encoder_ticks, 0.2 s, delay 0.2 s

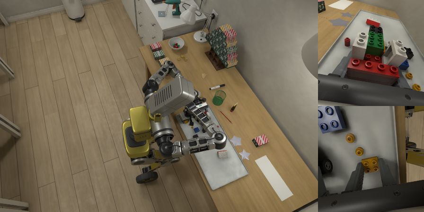R joints 100 9 -101 119 -86 77 10, 271 24 17, 0 0 -100, -99 -15 0, 31. L joints 64 50 -86 114 122 -19 122, 402 -10 41, 14 -94 -31, -99 -15 0, 64. Torso joints 229. Base. Camera -115 -569 1454, 14 46 -88, 97 -24 2
3185,2149,896,3403,1073,2921,2161,31,2771,2615,1070,3348,3438,1836,3434,64,229,0,0,2048

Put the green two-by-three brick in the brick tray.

3187,2150,898,3404,1075,2923,2160,43,2769,2615,1072,3348,3439,1836,3432,53,229,0,0,2048
